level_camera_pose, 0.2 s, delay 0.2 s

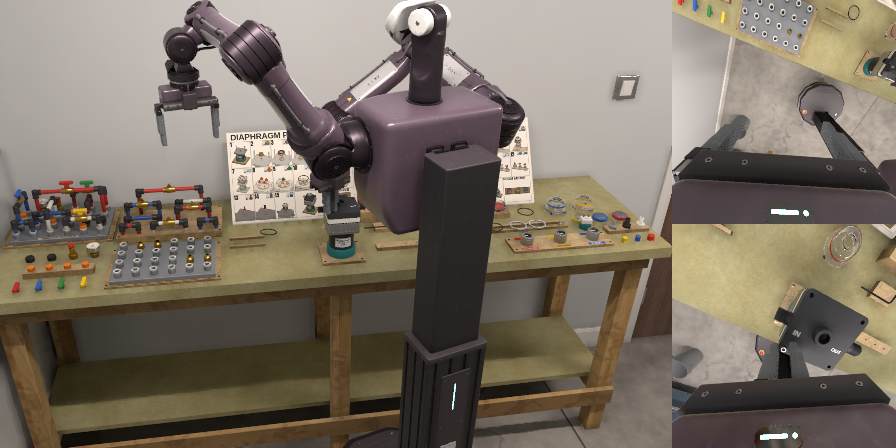R -12 881 1682, 1 100 0, 77 -1 64, 15. L -334 567 1439, 0 100 0, 91 0 41, 110. Base. Camera 1064, 0 49 87, 100 0 0
R497720670501600500577499564015 L416642610500600500591500541110 B500500500

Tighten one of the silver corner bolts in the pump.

R497720670500600500499500600015
